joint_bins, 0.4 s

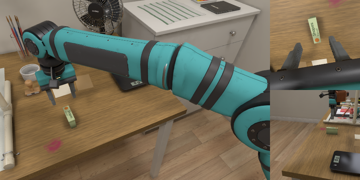R joints -35 31 65 0 84 31, 795 522 134, 0 0 -100, -8 100 0, 60. Camera 273 521 611, 64 -35 -68, -46 -89 3

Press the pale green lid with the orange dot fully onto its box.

128 128 126 128 130 128 140
